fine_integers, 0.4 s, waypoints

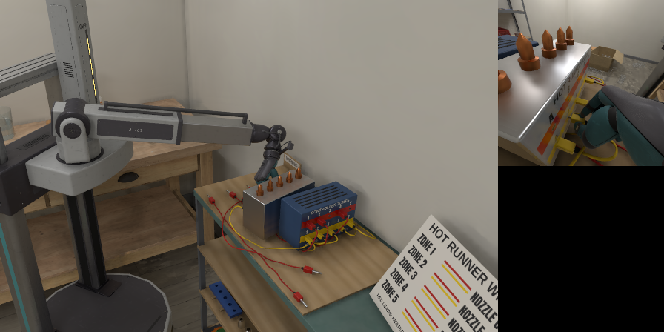R 679 280 911, 48 -18 -86, -47 -88 -8, 0, tips 15 44 119, 16 62 122, 7 33 70, -8 29 64, -17 31 57. Base. Camera 1206 -1182 1884, -35 80 -48, 92 40 1
67928,27989,91083,28842,-7580,8163,0,1488,4402,11880,1572,6228,12216,684,3266,6998,-766,2898,6402,-1689,3096,5658,0,0,0

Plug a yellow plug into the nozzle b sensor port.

68687,27962,91060,28888,-7620,8246,0,2251,7614,9675,2476,2056,9923,677,3248,7043,-790,2924,6244,-1635,3095,5738,-3,-3,1
